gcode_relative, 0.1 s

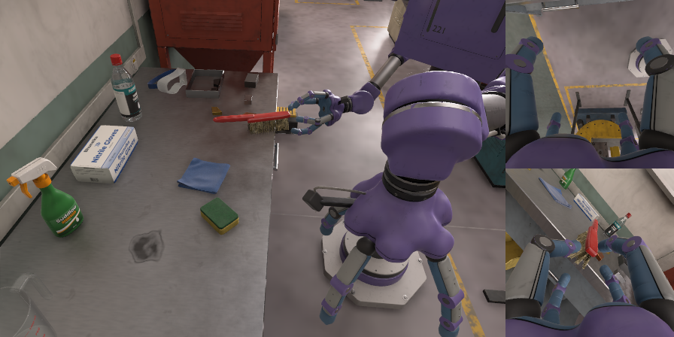R 291 -377 51, 89 -46 -3, -46 -89 0, 58, tips 0 -35 178, 34 0 179, 0 42 179, -75 0 179. L 787 199 252, -2 8 -100, -13 -99 -8, 195, tips 0 110 179, 110 0 179, 0 -110 179, -110 0 179. Camera 1112 256 702, -51 -54 -67, -73 68 1

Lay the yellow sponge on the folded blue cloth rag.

T1 G91 G1 X0.0 Y0.0 Z0.0 A0.0 B0.0 C0.0 S45.2
T1 M100 (thumb) 0.0 10.1 0.0
T1 M100 (index) -4.2 0.0 -0.2
T1 M100 (middle) 0.0 -8.9 0.1
T1 M100 (ring) 15.1 0.0 0.1
